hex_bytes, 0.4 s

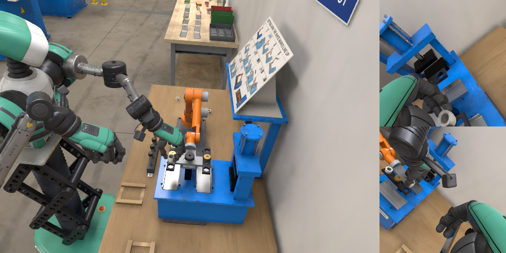R -202 532 478, 1 100 0, 99 -1 15, 37, tips 15 21 124, 24 73 125, 7 73 126, -10 40 66, -21 39 60. L -27 663 618, -1 100 1, -100 -1 5, 17, tips 15 -30 124, 24 -61 126, 6 -61 125, -10 -43 56, -22 -42 50. Base. Camera 1005, 4 64 76, 100 -6 0

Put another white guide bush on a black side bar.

8008008008008008009D080080080080080080080080080080080080080080080080A80985280A80680EFB9800800800800800800800800800800800800800800800800800800
